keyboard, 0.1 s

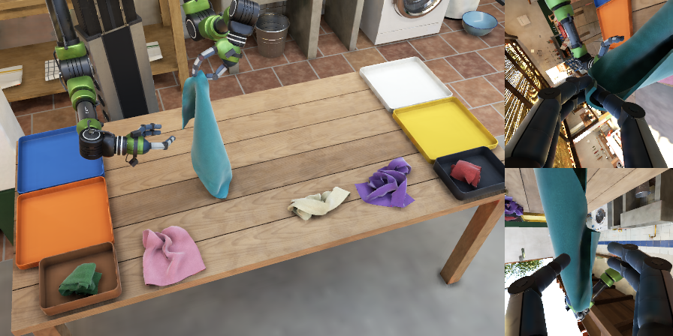R -296 1073 1118, 63 32 71, -75 3 66, 50, tips 0 -34 145, 12 33 147, -12 33 147. L -174 887 1196, -82 41 -40, 53 80 -27, 0, tips 0 8 147, 12 -4 148, -12 -6 148. Base. Camera 1393, 0 74 67, 100 0 0

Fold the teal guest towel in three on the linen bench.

R> d8 f3 w10 l1 x6 thumb 0 2 0 index 0 -2 0 middle 0 -2 0
